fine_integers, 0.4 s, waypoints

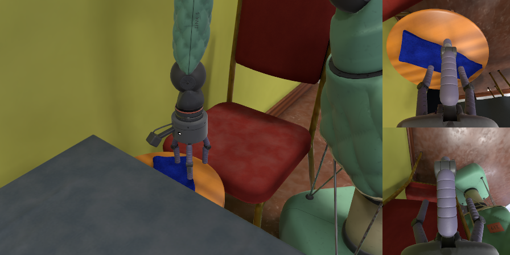R 548 23 676, 0 0 -100, 0 -100 0, 102. L 24 528 541, -2 4 -100, -60 -80 -2, 67. Camera -661 544 1118, 83 -3 -56, -8 -100 -6
54810,2283,67632,31396,-5,-36,10194,2377,52778,54059,-29494,9816,431,6702

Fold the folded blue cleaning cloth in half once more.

54848,2227,67656,31409,-6,-18,10197,4995,54083,55059,-30641,1551,1064,5032
